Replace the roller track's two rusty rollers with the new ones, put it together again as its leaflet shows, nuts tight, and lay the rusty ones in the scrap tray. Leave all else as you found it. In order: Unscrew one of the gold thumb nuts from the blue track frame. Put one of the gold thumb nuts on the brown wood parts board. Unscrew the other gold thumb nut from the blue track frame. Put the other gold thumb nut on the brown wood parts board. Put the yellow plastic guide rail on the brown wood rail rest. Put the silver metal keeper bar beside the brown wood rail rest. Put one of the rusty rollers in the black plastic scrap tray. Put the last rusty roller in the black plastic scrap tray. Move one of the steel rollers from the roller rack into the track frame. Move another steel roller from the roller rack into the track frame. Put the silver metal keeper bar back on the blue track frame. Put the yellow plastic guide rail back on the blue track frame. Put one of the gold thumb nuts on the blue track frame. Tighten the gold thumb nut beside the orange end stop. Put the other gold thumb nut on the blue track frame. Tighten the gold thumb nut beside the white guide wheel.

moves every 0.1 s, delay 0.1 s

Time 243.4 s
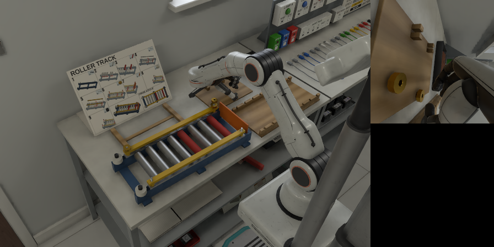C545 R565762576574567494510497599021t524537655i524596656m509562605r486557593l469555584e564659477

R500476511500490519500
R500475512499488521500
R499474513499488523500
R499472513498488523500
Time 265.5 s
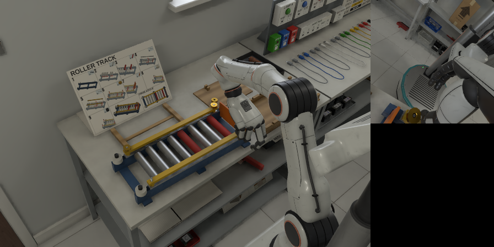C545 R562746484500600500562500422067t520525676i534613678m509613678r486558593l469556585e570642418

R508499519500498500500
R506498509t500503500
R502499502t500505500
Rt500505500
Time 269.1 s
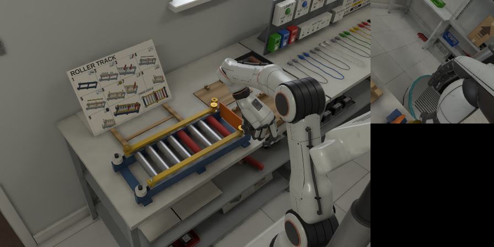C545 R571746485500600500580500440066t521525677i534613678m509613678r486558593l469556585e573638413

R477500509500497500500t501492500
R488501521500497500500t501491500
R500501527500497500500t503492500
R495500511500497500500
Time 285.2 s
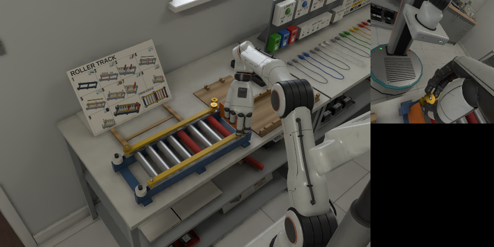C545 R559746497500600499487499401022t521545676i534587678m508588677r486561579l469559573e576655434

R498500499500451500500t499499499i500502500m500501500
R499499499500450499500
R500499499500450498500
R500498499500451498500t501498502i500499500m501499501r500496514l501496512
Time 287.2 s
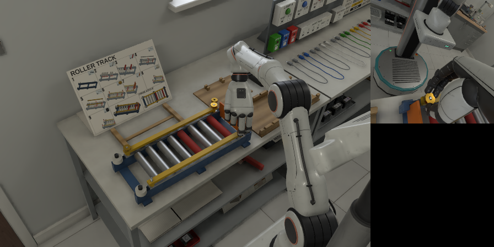C545 R559746497501600499489500401018t514547675i534586678m509587677r486558582l470558575e575655434

Rt515526491i497486495r500502498l500501498
hold
Rt512520494i497489497m499492497
R501499499501499500500t504507499i499496499m500497499r500499500
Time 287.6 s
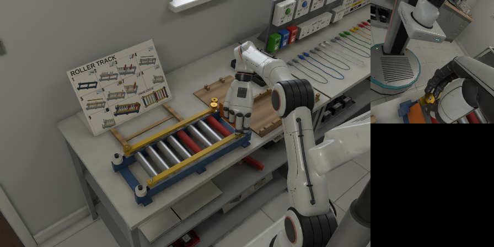C545 R559746497500600499480499402016t514548675i534586677m509585677r486560580l469559572e577654434

R501499498501498500500t500499500i500501500m500501500l500500501
R501499498500496500500t500499500m501501500
R502499499500492500500t500501500i500499500m501500500
R502500500500481500500t501501500i500500499m500500499
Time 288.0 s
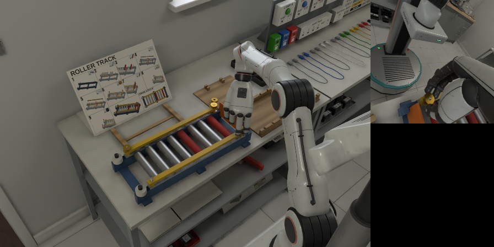C545 R559746497500600499484499401020t513545675i535587678m509586677r486559580l468559573e577654433

R501499500501469500500m500499500
R500500500500464499500t501502499m500498499
R500499499500466499500t508504500i498499500m500499500r500498513l502496511
R500499499500480499500t508515497i498494499m499495498r500499510l502497509
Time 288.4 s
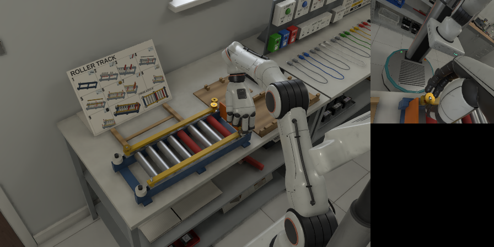C545 R559746497499600500523500403021t514545676i535588677m509587677r486559580l468559573e572654432

Rt507525493i497488497m499490496r500501504l501499503
R501500499500502499500t504529490i498486496m499488495r500500496
R501500499500507499500t503528490i498486495m500488495r500500496l501501497
R501500499500519500500r500501496l501501497
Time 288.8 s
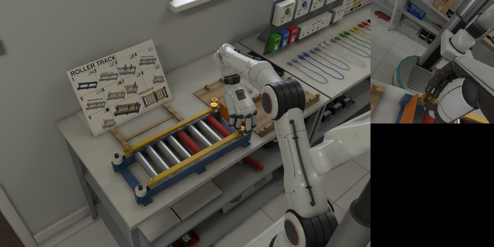C545 R559746497500600500539500408018t518547676i534588678m508586677r486558587l470557579e570653431

R501500499500532500500r500501496l501501497
R501500499500537500500i497487496r499501496l500501497
R500500499500536501500r499501496l500501497
R500500499500522501500
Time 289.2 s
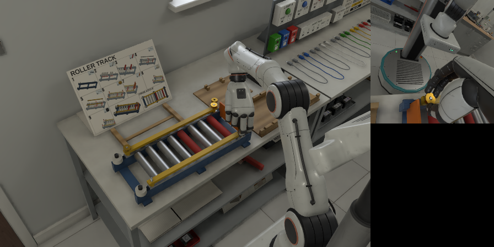C545 R559746497501600500500500400016t511549675i534586677m509587677r486558583l470558575e574655434

R500499500500509501500t513526492i498489497m499486494r500502498l500501498
hold
hold
R501499498501498501500t510518495i497491497m499491496
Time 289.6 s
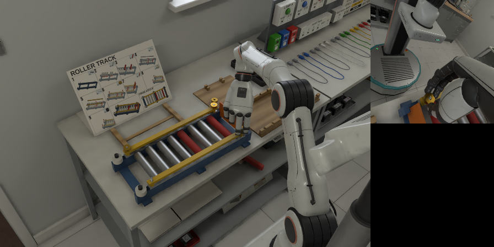C545 R559746497500600499480499402014t511550674i535586678m509586677r486560580l469559573e577655434

R501498499501497501500t503506499i499497499m500497499
R501498499501498500500t499500500i500501500m500501500r500499500
Rt500499500i500501500m501502500
Rt500499500i500502500m500502500
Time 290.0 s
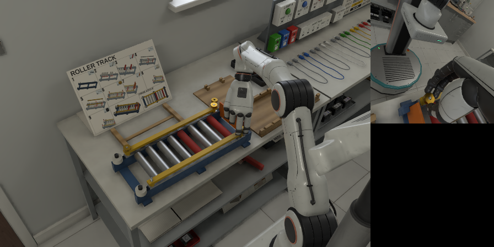C545 R559746497500600500483500401016t510549675i535587678m509587677r486560580l469560573e577654433

Rt501498500i500502500m500502500
Rt502493500i500505500m500506500r500500502l500499502
Rt508490501i499506500m500507500r500497504
Rt508493501i499504500r500498508l501497507
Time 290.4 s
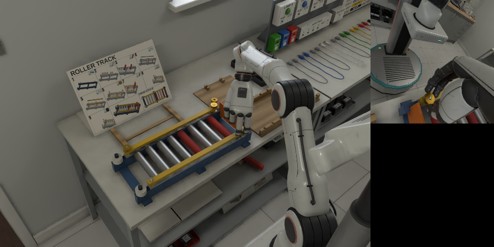C545 R559746497500600500483500401023t511546675i535590678m509590677r486559580l469559573e577654433

Rt507497501m500501501l501499504
R499493500500496500500r500500504l502497505
R498483502500489500500t502500500r500500503l501498504
R496479506500479500500t502500500r500500503l501498504
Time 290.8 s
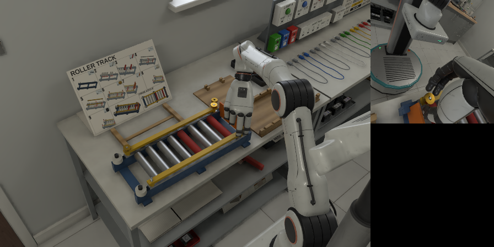C545 R559745498500600500485500401035t519539676i534594678m509595678r486557588l470557579e577654433

R494484510500467500500r500500503
R491491517501458499500r500500503l500500502
R490495524501456499500l500501502
R488497532501455499500
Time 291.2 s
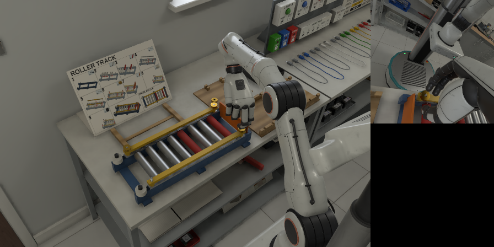C545 R557738503498600501531501405034t521539676i534594678m509595678r486557592l470555583e570657434

R486500539501455499500
R484500544501454499500
R485499546502454500500
R485501548502454500500
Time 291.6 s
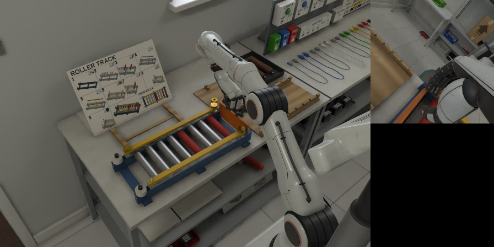C545 R551738519498600499583501445034t521539676i534594678m509595678r486557593l470555585e560666438

R484508552503455501500
R483516555503457501500
R483521555503462501500
R483526554503465502500
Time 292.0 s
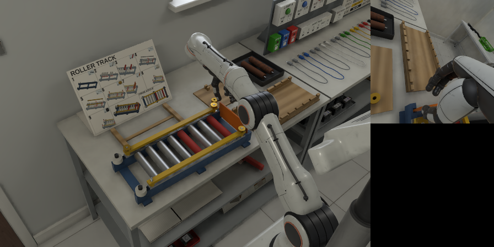C545 R545742540498600497600502508034t521539676i534594678m509595678r486557593l470555585e556673440

R484530551503469502500
R486527544504474502500
R489521534504481502500
R493511522503488502500
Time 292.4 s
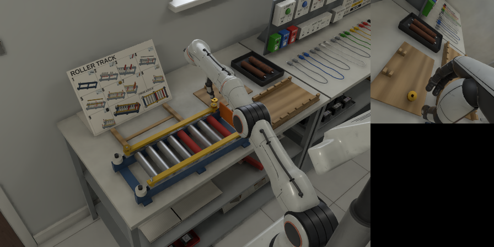C545 R539754561498600495585504552034t521539676i534594678m509595678r486557593l470555585e555689447

R496505511503495501500
hold
hold
hold
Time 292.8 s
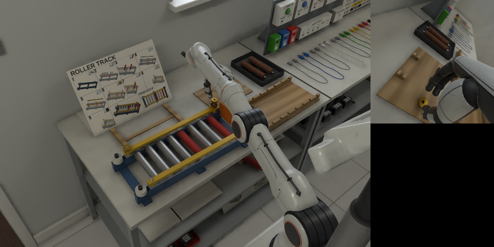C545 R537757567498600497579504561034t521539676i534594678m509595678r486557593l470555585e555696449

hold
R501503500501495500500
R501508499501491499500
R501509498501489499500
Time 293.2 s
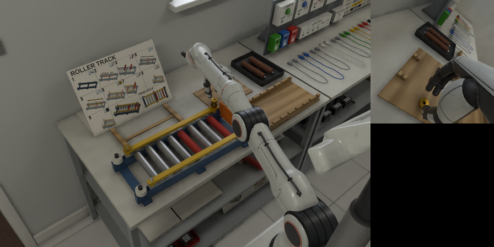C545 R537758568498600498577503563034t521539676i534594678m509595678r486557593l470555585e555692448

R500512498501487499500
R501513498502486500500
R501512497502491500500
R501508498t500501500i500498500m500497500
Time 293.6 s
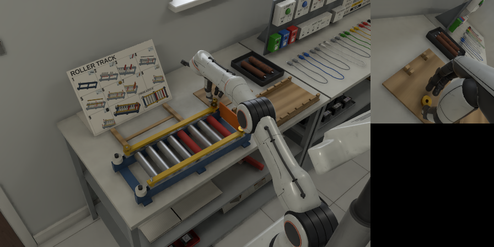C545 R537764567500600499564501577034t521539676i534594678m509595678r486557593l470555585e558680445

R499505498i500499500m500499499
R499503498t500506499i499498500m500497499r499501498l500500498
R498500496t500502500i500499500m500499500r500500501l501500500
R497499493t500503500i500498500m500498500r499500500l500500499
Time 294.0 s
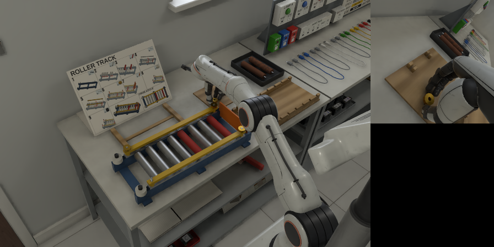C545 R537767567500600500562501578031t521540676i534593678m509593677r486557593l470556584e558678444

R495498491t500498501i500499500m500500501r500500502l500500501
R494498490501499500500t500502500i500499500m500499500r500501500
R494499491502500499500t500499500m500501500r500500501
R494500491503500498500t500501500i500498500m500498500
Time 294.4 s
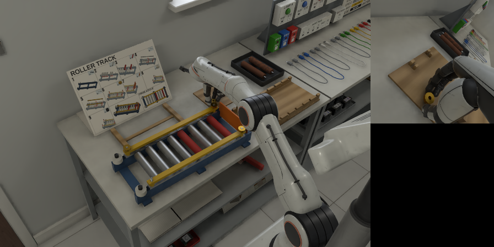C545 R535766564500600500562500579028t521542676i534591678m509592678r486557594l470556584e557675442

R495501494502500498500t500506500i500493500m500492500
R498501497501500498500t500501500i500499500m500499500
Rt500505499i500498499m500499499r500500498l501500499
Rt501510497i499497499m500497498r500500496l501500496
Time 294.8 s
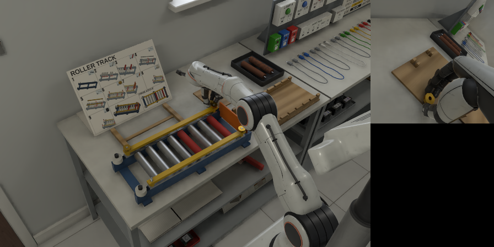C545 R533767562503600504562496578023t521544677i534588678m509588678r486557594l470556585e555673440

Rt501514496i499494498m500494497r500500496
R501499498r500500496l501501496
Ri499493498m500493498r500500496l501501496
Rr500501496
